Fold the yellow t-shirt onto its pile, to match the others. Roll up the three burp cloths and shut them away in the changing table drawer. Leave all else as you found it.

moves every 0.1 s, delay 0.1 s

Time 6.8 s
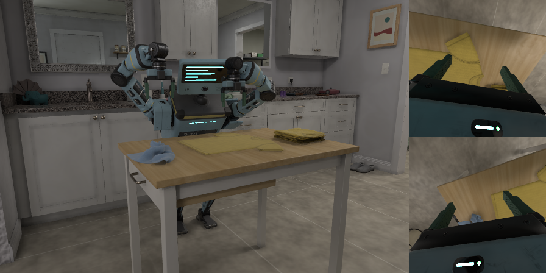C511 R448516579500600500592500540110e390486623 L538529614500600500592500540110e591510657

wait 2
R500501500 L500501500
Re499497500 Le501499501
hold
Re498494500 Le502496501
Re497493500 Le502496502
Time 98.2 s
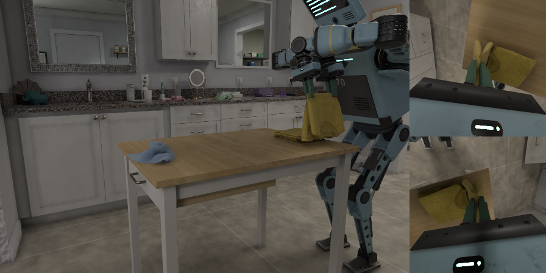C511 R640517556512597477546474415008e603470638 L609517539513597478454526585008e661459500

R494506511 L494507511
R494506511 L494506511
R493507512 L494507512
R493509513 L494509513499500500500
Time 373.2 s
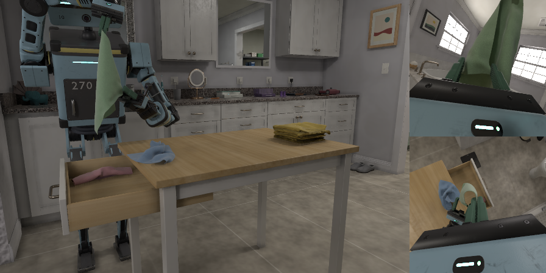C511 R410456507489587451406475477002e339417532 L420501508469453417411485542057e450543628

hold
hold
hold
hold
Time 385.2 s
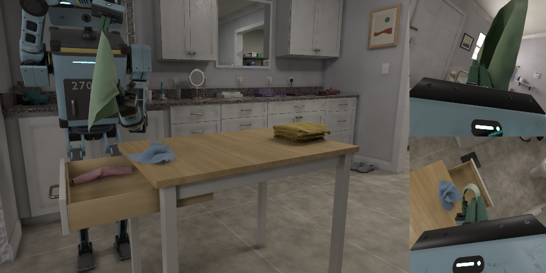C511 R410456507489587451406475477002e339417532 L420500509510453412401485497002e406554628

hold
hold
hold
hold
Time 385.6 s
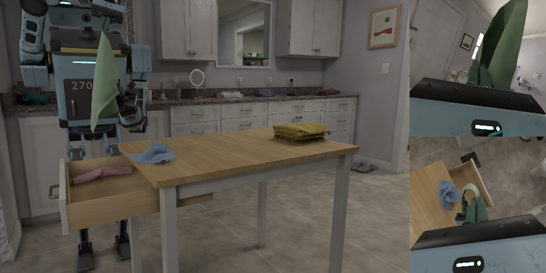C511 R410456507489587451406475477002e339417532 L420500509510453412401485497002e406554628

hold
hold
hold
hold
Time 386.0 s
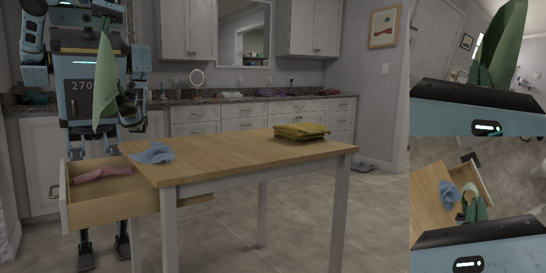C511 R410456507489587451406475477002e339417532 L420500509510453412401485497002e406554628

hold
hold
hold
hold
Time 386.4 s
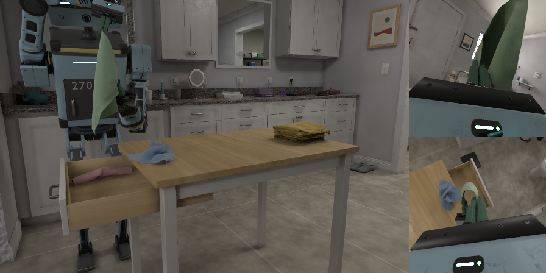C511 R410456507489587451406475477002e339417532 L420500509510453412401485497002e406554628

hold
hold
hold
hold
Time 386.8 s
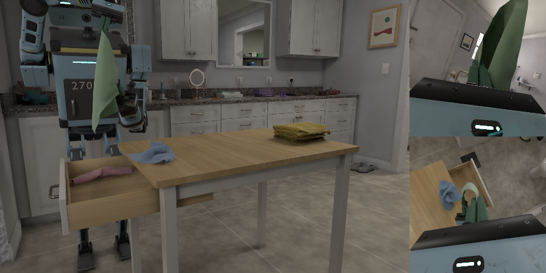C511 R410456507489587451406475477002e339417532 L420500509510453412401485497002e406554628

hold
hold
hold
hold
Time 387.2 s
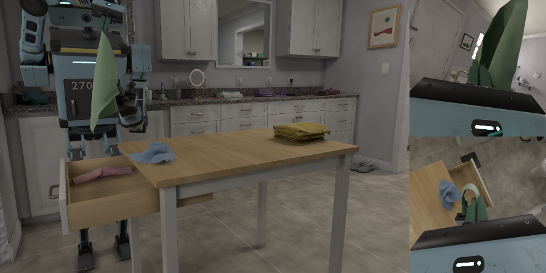C511 R410456507489587451406475477002e339417532 L420500509510453412401485497002e406554628

hold
hold
hold
hold
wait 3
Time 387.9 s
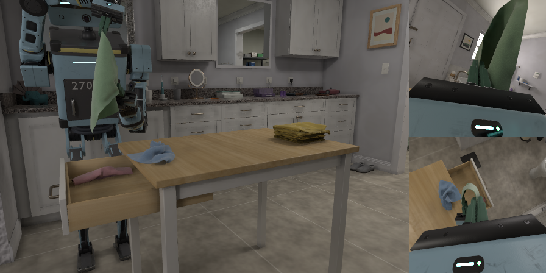C511 R410456507489587451406475477002e339417532 L420500509510453412401485497002e406554628

hold
hold
hold
hold
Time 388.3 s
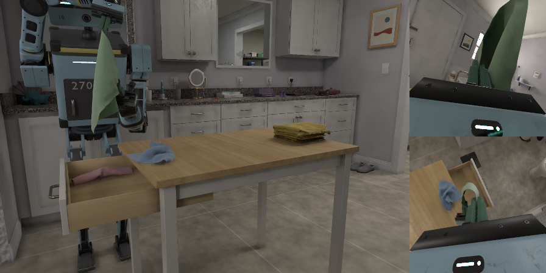C511 R410456507489587451406475477002e339417532 L420500509510453412401485497002e406554628

hold
hold
hold
hold
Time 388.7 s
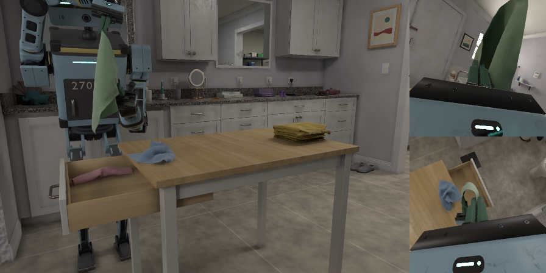C511 R410456507489587451406475477002e339417532 L420500509510453412401485497002e406554628

hold
L501500501500501500500
R500501500500494498500 L503499502502504498500
R500503500500488496500 L506499503504508497500
R499503499500486494500 L509499504504510496500
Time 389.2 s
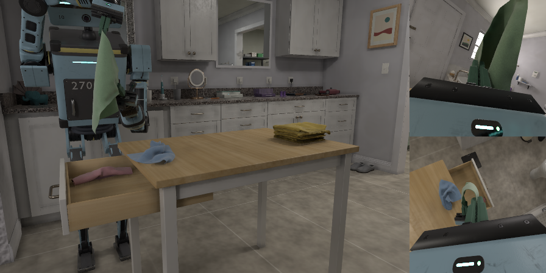C511 R410456507494587450407477471002e335417530 L420499509506455411401487501002e416554630

R498504499501485494500 L511498506504511496500
R498505499501484494500e475508479 L511498507505511496500
R498505499500484494500e475511478 L513497508506511495500
R497505500500484494500 L513497508506511495500
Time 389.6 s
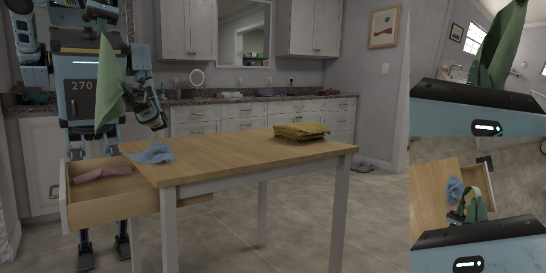C511 R409458507516586452416486448002e325419521 L426499513486463408402493518002e444547634

R497505501500483494500 L514497508505512496500
R497506500500483493500 L513498508505512496500
R497506500500484493500 L513497508505511495500
R497506500500484494500 L513497508505511495500
